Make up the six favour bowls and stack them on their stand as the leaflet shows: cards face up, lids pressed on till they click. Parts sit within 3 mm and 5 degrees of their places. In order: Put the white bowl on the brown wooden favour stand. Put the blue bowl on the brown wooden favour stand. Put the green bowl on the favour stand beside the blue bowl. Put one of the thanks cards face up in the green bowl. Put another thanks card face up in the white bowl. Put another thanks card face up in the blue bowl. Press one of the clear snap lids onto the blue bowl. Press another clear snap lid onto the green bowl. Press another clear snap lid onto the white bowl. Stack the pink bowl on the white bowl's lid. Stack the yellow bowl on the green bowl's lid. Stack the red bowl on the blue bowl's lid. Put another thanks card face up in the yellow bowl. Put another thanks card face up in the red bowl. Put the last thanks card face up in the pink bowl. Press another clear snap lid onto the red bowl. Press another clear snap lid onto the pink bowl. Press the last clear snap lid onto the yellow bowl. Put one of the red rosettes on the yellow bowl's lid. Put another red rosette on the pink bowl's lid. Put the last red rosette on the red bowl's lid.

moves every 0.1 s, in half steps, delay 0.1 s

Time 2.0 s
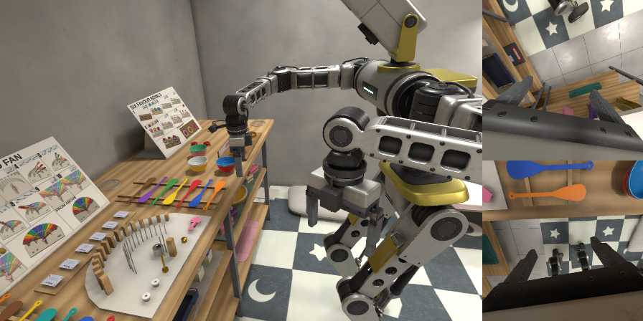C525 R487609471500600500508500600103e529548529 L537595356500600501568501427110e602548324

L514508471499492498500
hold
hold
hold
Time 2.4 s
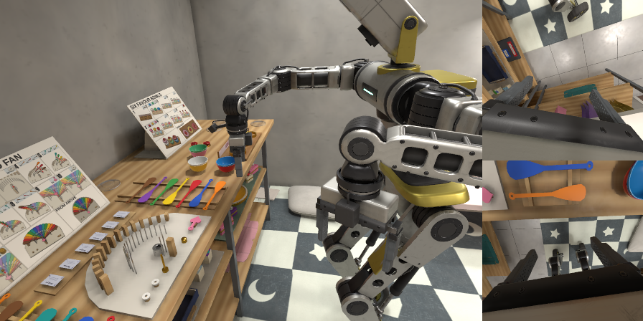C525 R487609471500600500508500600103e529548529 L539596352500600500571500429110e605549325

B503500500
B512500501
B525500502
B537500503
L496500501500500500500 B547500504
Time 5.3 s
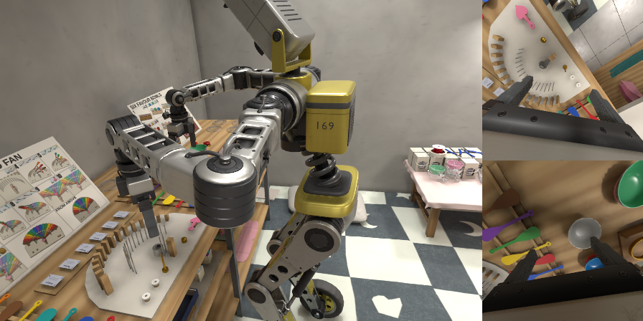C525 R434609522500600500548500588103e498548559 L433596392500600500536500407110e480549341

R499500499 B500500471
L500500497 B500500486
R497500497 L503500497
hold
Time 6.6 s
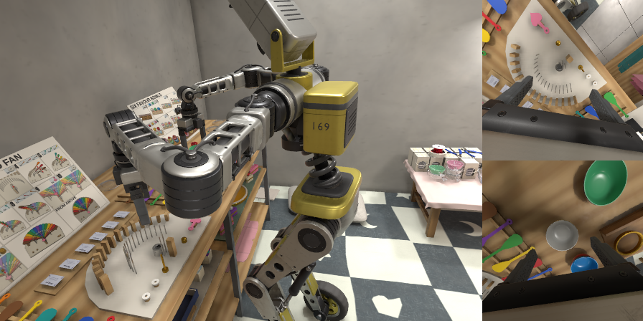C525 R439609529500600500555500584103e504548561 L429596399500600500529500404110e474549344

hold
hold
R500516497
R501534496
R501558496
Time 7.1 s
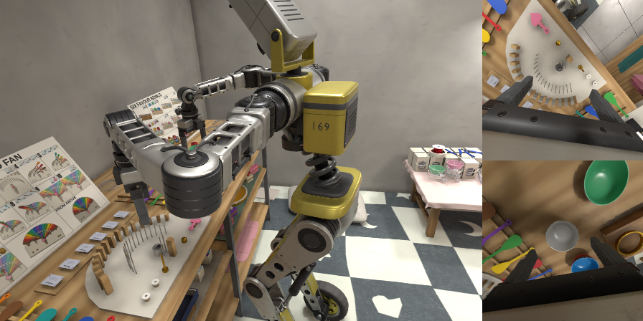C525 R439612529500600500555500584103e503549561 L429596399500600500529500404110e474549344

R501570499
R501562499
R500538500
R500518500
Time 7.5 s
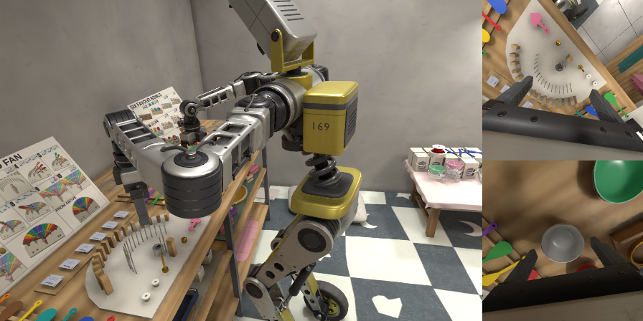C525 R439624528500600500555500584103e503555559 L429596399500600500529500404110e474549344

hold
hold
R499498501500500500489
hold
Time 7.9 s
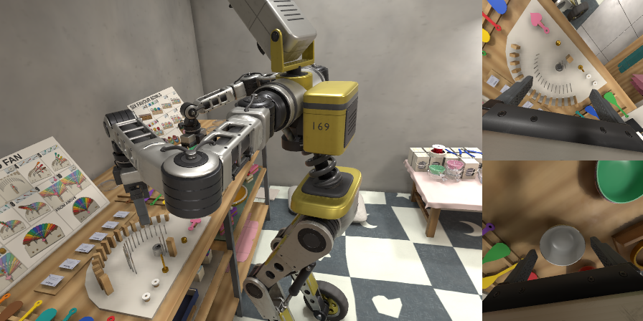C525 R439625529500600500555500584092e503556559 L429596399500600500529500404110e474549344

R500500500
hold
R500502500500500500488
R500500500
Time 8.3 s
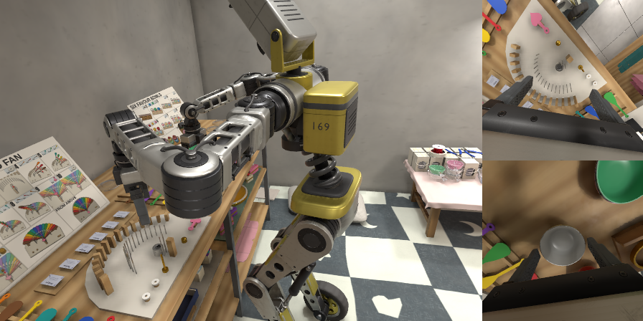C525 R439625529500600500555500584085e503556559 L429596399500600500529500404110e474549344

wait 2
R500494500500500500493
R500484500
R500468500
R500450500500500500504
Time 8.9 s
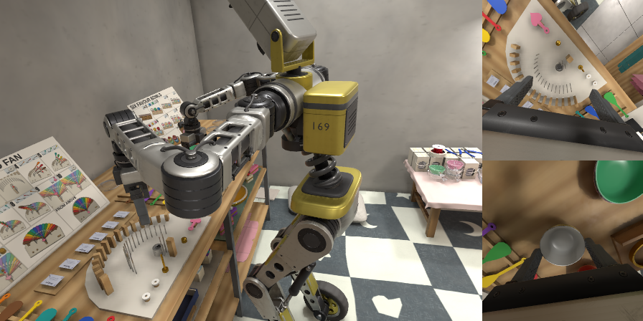C525 R439622528500600500555500584085e503554560 L429596399500600500529500404110e474549344

R500446500
R500458500
R500476500
R500490500
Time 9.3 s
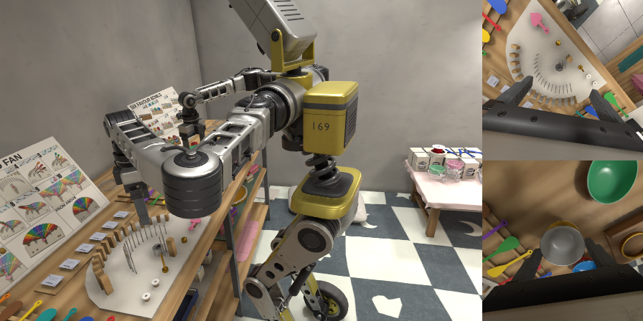C525 R439613529500600500555500584085e503550561 L429596399500600500529500404110e474549344

hold
hold
hold
R513498507
R528496520
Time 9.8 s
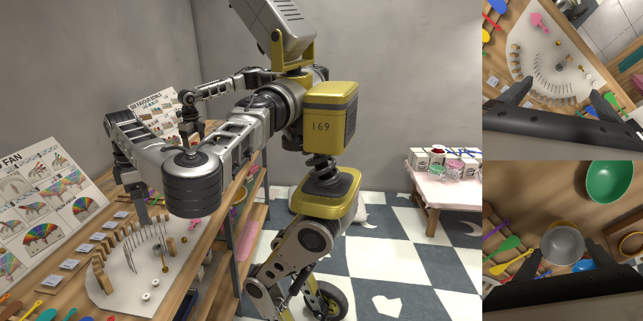C525 R439612529500600500555500584085e504550561 L429596399500600500529500404110e474549344

R552494539
R570492551
R583494559
R587498560
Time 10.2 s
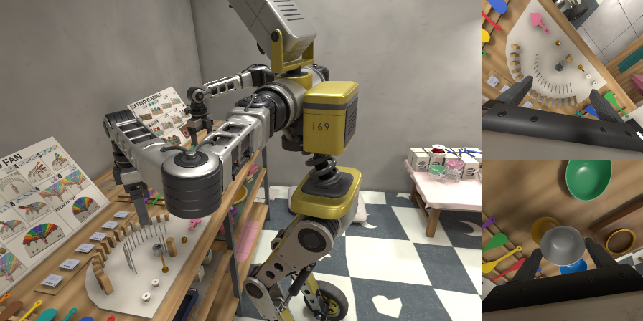C525 R451611537499600500555500584085e517548572 L429596399500600500529500404110e474549344

R589502561
R587504563
R584504560
R579506554
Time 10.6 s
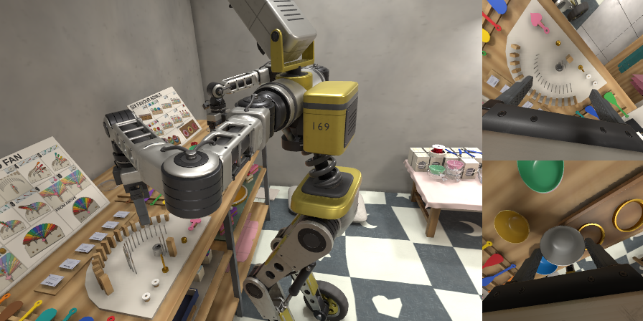C525 R470611550499600500555500584085e538549581 L429596399500600500529500404110e474549344

R561504541e568496517
R539502529e544492505
R518500513
hold
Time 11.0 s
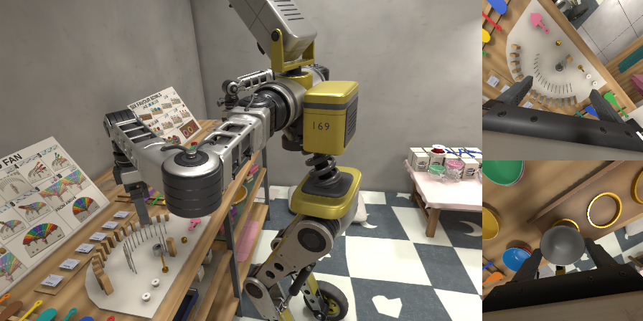C525 R482612558500600500555500584085e549548583 L429596399500600500529500404110e474549344

hold
hold
hold
R497510503
R494524503
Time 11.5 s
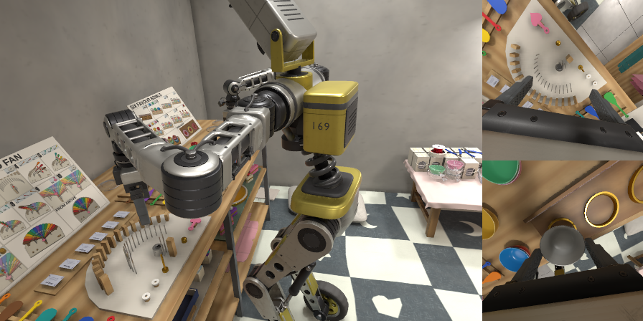C525 R482612558500600500555500584085e548548583 L429596399500600500529500404110e474549344

R496540501
R500550500
R501542501501500501500
R500528500
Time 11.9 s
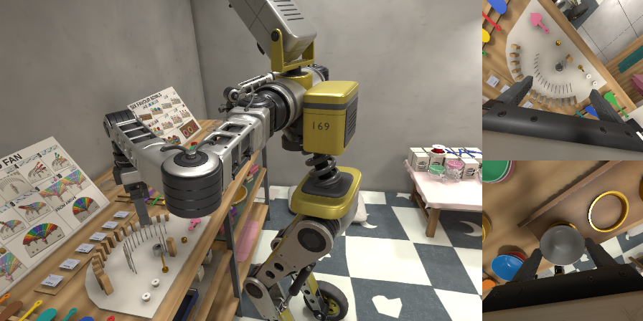C525 R481621558500600500555500584085e547552583 L429596399500600500529500404110e474549344

R500512500
R500504500500500500514
R500500500500500500510
hold
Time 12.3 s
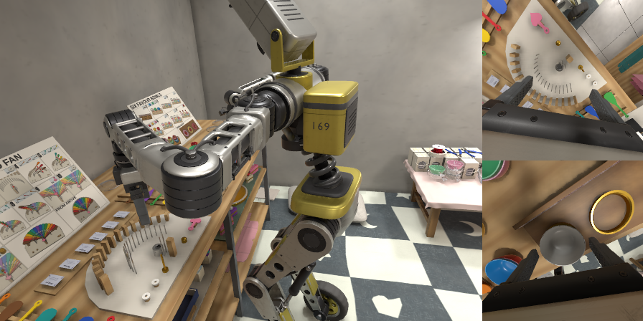C525 R481623558500600500554500584095e547552583 L429596399500600500529500404110e474549344

hold
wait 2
R499482496
R496466487500502500500
R488462462500508500500
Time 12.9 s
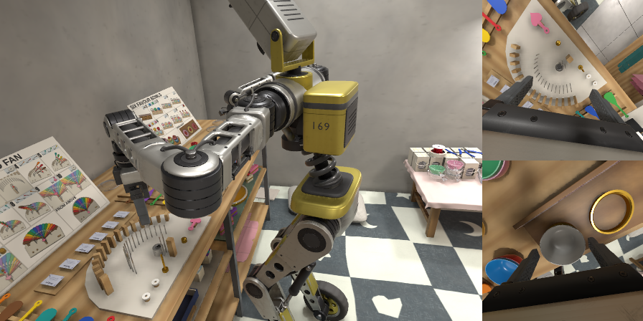C525 R481620557500600500555500584095e547551583 L429596399500600500529500404110e474549344

R479468433500514500508
R471478408499518499500
R468486397499522499500e417494475
R468492394500522500500e414492470
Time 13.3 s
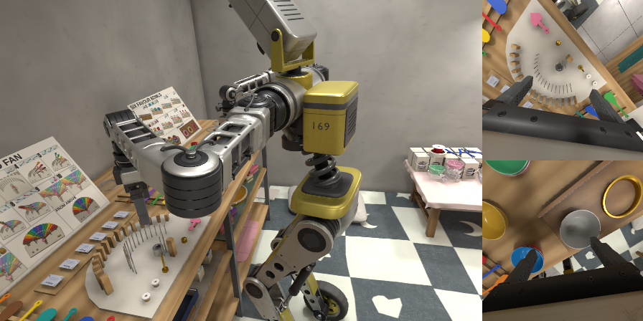C525 R476615542500600500563500577103e534550580 L429596399500600500529500404110e474549344

R470492401499520501500
R476494422497516500500
R485496450497510500500
R492498477500506500500
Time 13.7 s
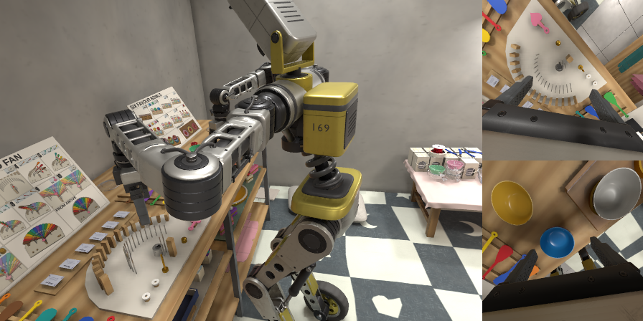C525 R470613524500600500573500568103e520549574 L429596399500600500529500404110e474550344

hold
hold
hold
hold
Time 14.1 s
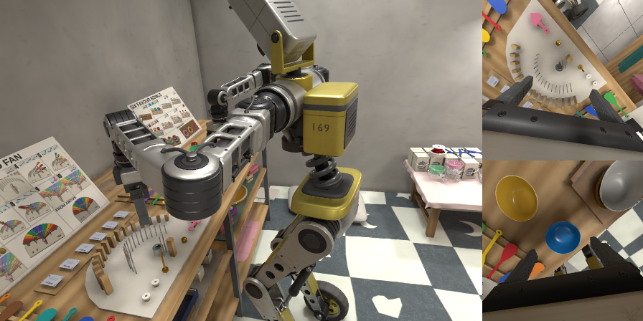C525 R469613522500600500574500567103e519549573 L429596399500600500529500404110e474550344

hold
R501512499 Le503486500
R504526499
R504544499
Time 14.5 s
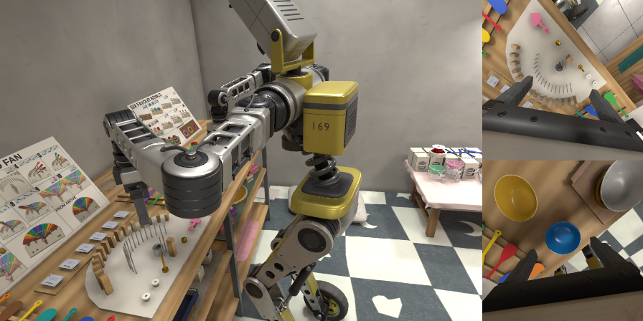C525 R470615522500600500574500567103e519550573 L429595399500600500529500404110e474548344

R503556500499500501500
R500546500
R500530500
R500514500
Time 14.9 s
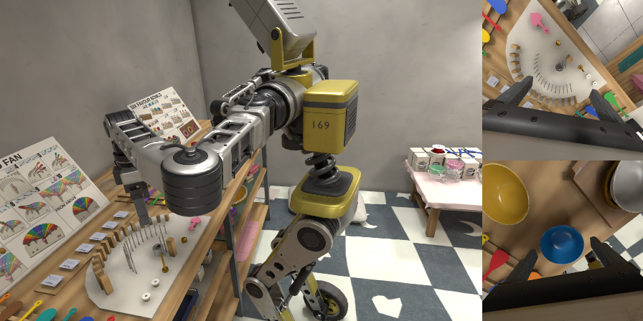C525 R470625522500600499574501567103e519555573 L429596399500600500529500404110e475548344

hold
hold
R500500500500500500490
hold
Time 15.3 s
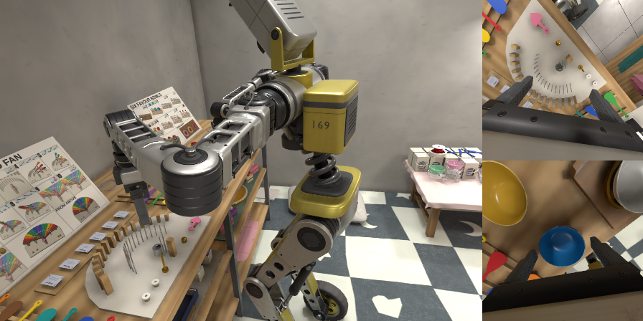C525 R470625522500600499574501567093e519555573 L429596399500600500529500404110e475548344

hold
hold
R499500501500500500487
hold
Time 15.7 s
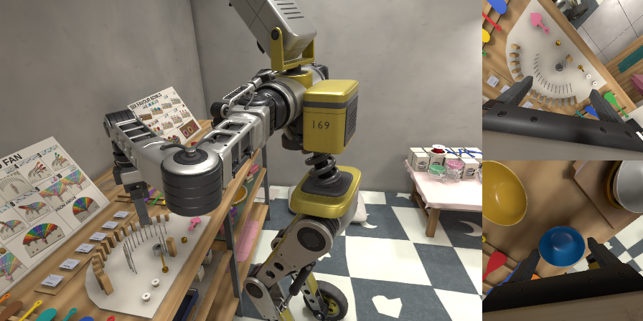C525 R470625522500600499574501567085e519555573 L429596399500600500529500404110e475548344

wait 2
R500498500500500500492
R500488500
R500476500
R500458500
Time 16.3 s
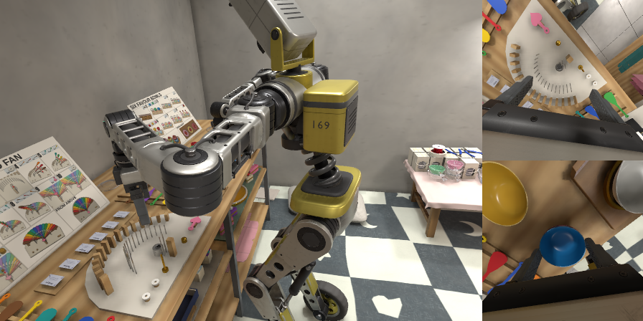C525 R470624522500600499574501567085e519554573 L429596399500600500529500404110e475548344

R501446499
R501450499
R500468500
R500484500
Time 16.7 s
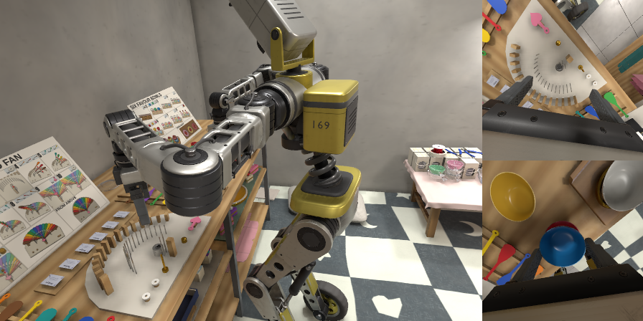C525 R470614522499600499574501567085e520549574 L429596399500600500529500404110e475548344

hold
hold
hold
R504496516
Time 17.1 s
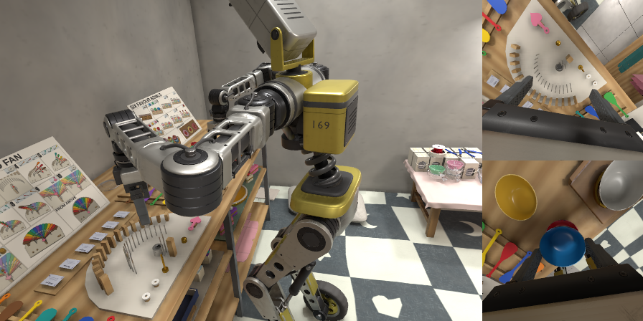C525 R470613522500600499574501567085e520549574 L429596399500600500529500404110e475548344

R508492537500504500500
R518486567500508500500
R525484591500512500500
R530488605501514499500
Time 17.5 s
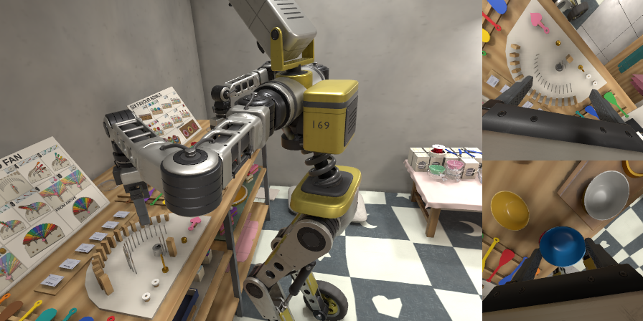C525 R474610535500600499578501563085e531548579 L429596399500600500529500404110e475548344

R530494611501514499500
R530498610501514499500e580490519
R530500610501514499500
R530502611503514500500
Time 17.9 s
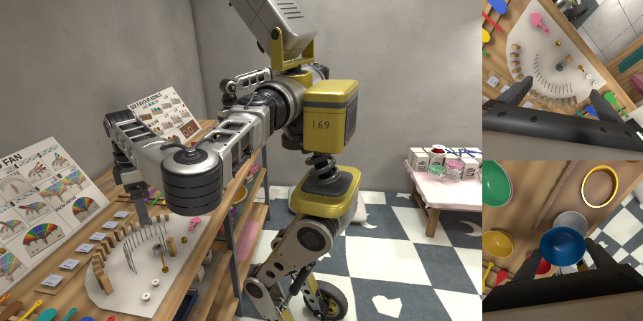C525 R480609558500600500584500555085e547546583 L429595399500600500529500404110e475548344

R530502611501514501500
R530502611500514500500
R530502611500514500500
R529506609501514499500
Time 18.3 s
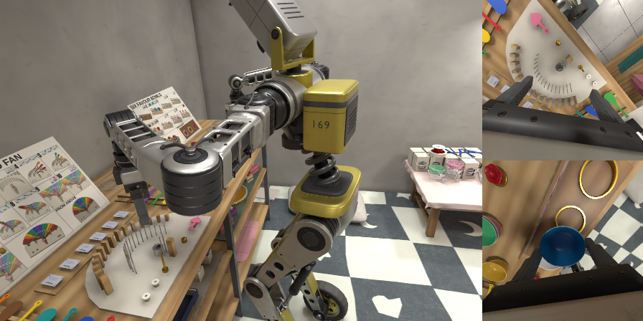C525 R487610581500600499589500546085e559547584 L429596399500600500529500404110e475548344

R529508609501514499500
R530510608501514499500
R529510601503514500500
R522508577501510501500
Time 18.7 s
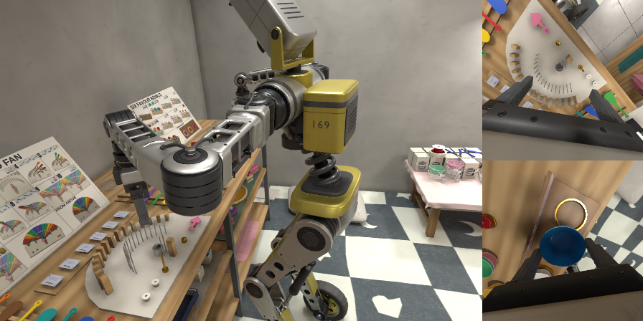C525 R494612604500600500593500536085e562548584 L429596399500600500529500404110e475548344

R512504550501506501500
R505502525
hold
hold
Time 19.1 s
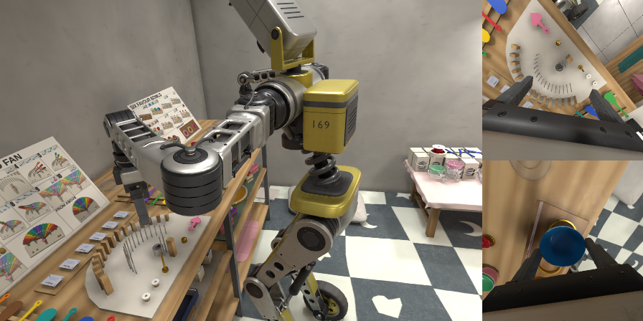C525 R496612611500600500594500534085e562549584 L429596399500600500529500404110e475548344

hold
hold
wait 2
R497510500499500499500
R496522501e490498501
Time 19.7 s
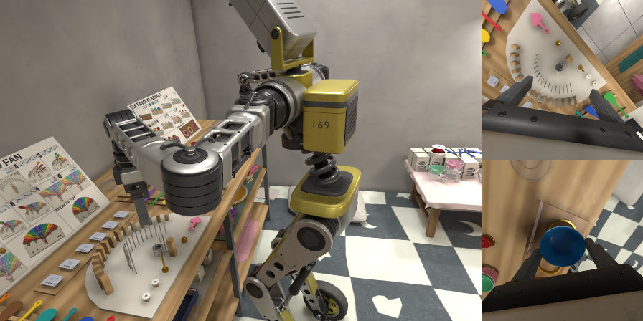C525 R496613611500600500594500534085e562549584 L429596399500600500529500404110e475548344

R499540501
R500548503
R500544500
R500528500
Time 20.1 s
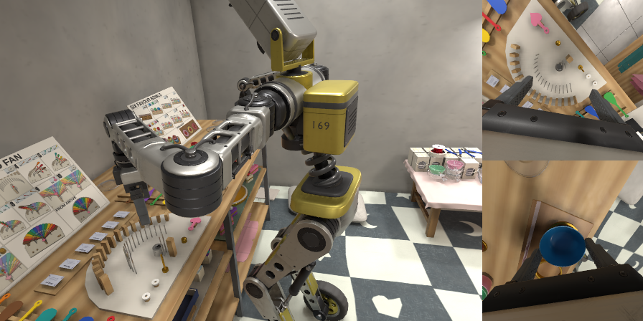C525 R495622611501600500594500534085e560551584 L429596399500600500529500404110e474548344

R500512500
R500504500500500500514
R500500500500500500510
hold
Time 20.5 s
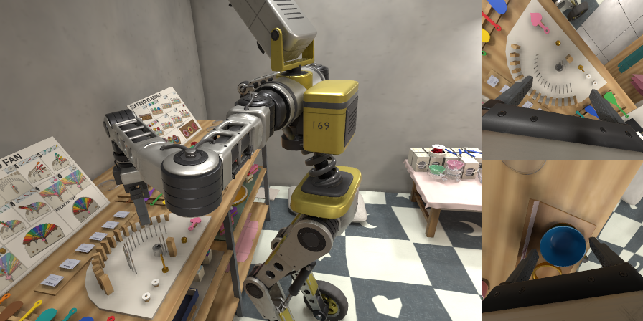C525 R495624611501600500594499534095e559551584 L429596399500600500529500404110e474548344

hold
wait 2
R501486499 L491504511500500500493
R506468497 L481508527
R521452485 L464514549500502500500
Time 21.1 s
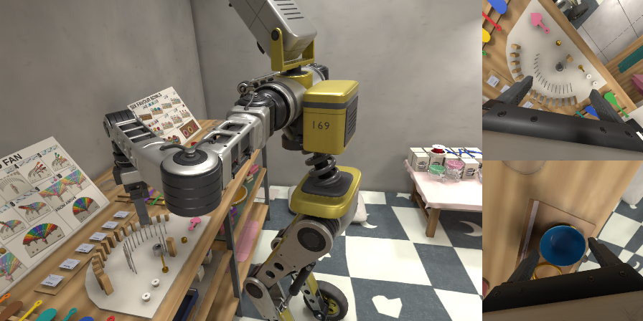C525 R496621611500600500594500534095e561550584 L428596401500600500529500404103e471548345

R541444471500498500500 L450520566500504500500
R561448457 L443524579
R575458445500498500500 L443526582500502500500
R581466440 L440524582501504501500
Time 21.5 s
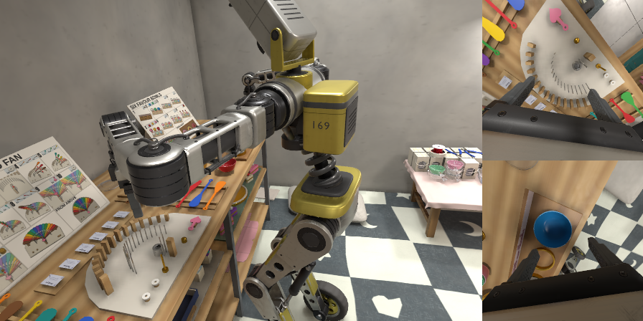C525 R505611604500600500594500535095e576548582 L417600416501600500527500404103e453547356

R581466440499498499500 L439524583501504501500
R581466440499496499500 L439524583501504501500e429500576
R582466441 L439524583e436498580
R580466441499498501500 L439524583500504503500
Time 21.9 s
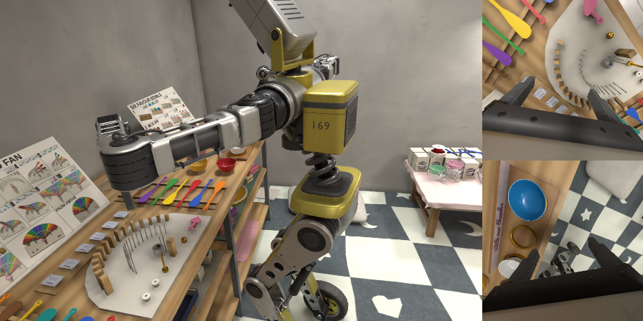C525 R522603591500600501593500537095e595547574 L405606433501600500525500403103e438548373

R575470445497498500500 L439524583
R557476458499498499500 L442524580501504501500
R536486473 L444522575
R517494486 L457516556500502503500
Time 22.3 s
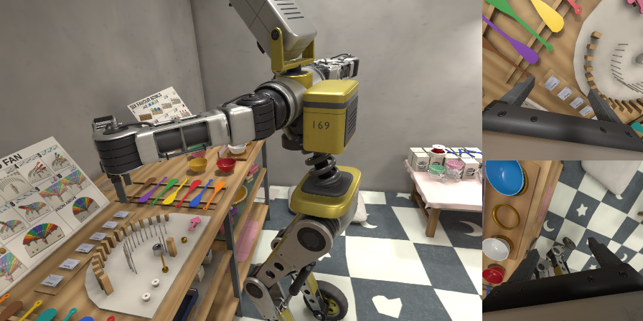C525 R536597580500600501593500538095e607548565 L393611451501600500522500402103e429550392

L471510537
L486504517
hold
hold
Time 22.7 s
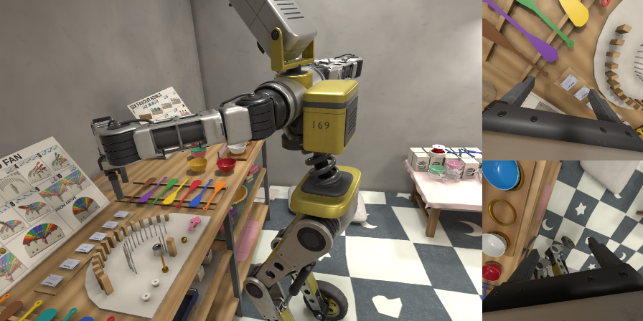C525 R537597579500600500593500538095e607549565 L387613458500600500522500402103e428551398

hold
hold
hold
B500500494
B500500484
